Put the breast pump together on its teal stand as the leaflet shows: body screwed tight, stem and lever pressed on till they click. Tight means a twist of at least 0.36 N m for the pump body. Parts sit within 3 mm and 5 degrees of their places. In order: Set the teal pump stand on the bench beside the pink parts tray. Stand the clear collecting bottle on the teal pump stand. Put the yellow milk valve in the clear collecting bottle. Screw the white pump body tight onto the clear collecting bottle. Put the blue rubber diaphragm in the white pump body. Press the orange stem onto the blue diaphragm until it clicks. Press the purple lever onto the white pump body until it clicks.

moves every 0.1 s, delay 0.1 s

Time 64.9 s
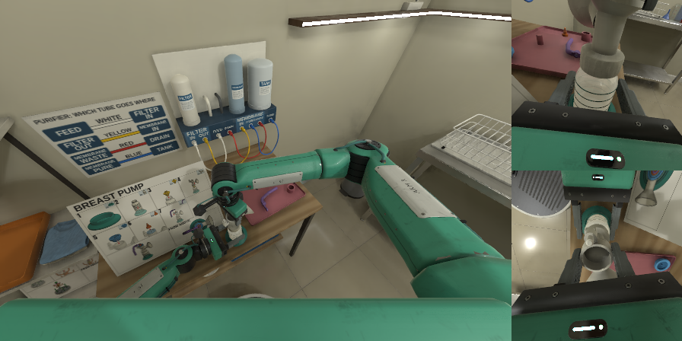C547 R478642323500600500420500560044e570579332 L482666325581514556557500418063e379639224

R501499500500446501500
R501499499500445500500
R501499499500445500500
R501499499500445500500
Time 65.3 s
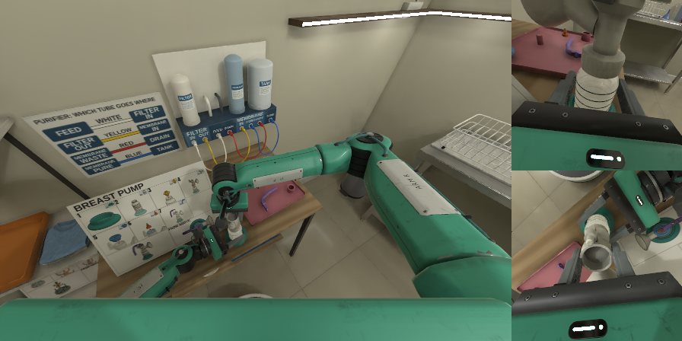C547 R478642323500600500401500483044e569574333 L482666325581514556557500418063e379639224

R501499499500446500500
R501499499500446500500
R502499499500445500500
R501499499500446500500
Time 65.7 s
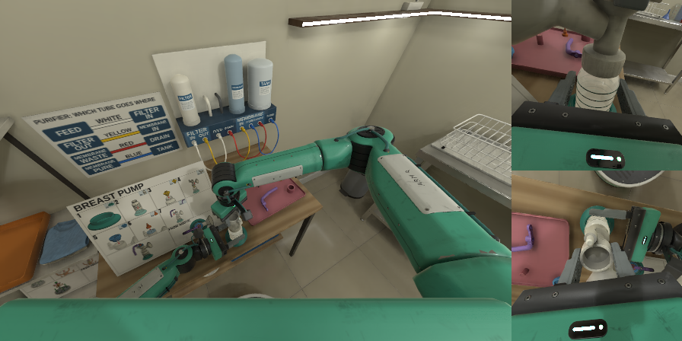C547 R478642323500600500444500417044e568570334 L482666325581514556557500418063e379639224

R501499499500455500500
R501499499501467500500
R501499499501481500500
hold
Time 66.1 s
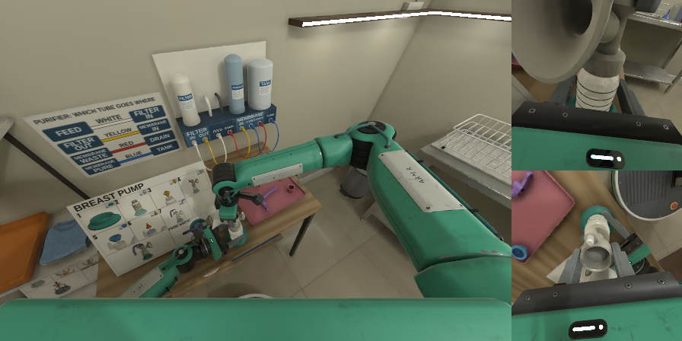C547 R478642323500600500500500400044e568567334 L482666325581514556557500418063e379639224

hold
R501499499500500501500
L501499499500500500460
L501499499500500500460
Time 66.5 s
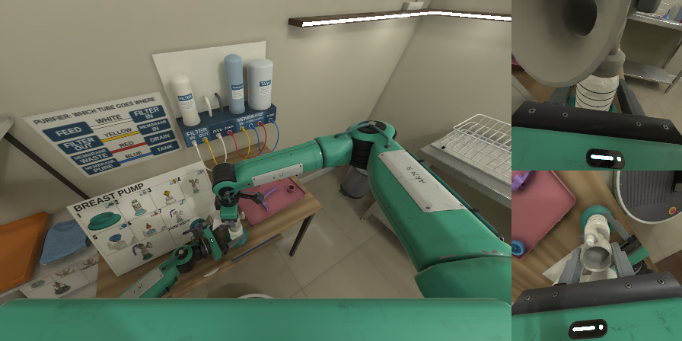C547 R478642323500600500503500400044e568566335 L482666325581514556557500418063e379639224

L501499500500500500460
L500499499500500500490
L500499499500500500490
L501499499500500500490
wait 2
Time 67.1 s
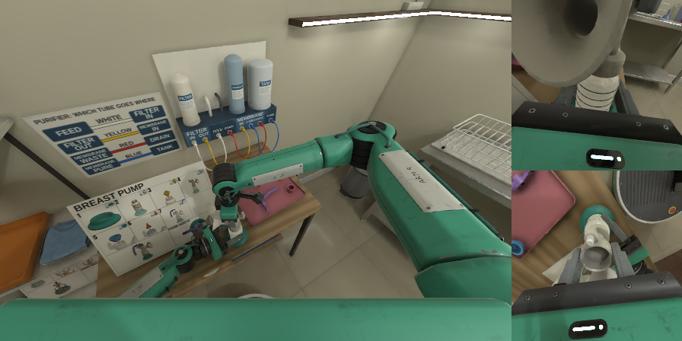C547 R478642323500600500503500400044e568567335 L482666325581514556557500418052e379639224

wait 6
R501501499500508500500
R501502498500519500500
R501502498500535500500
R501502499500548500500
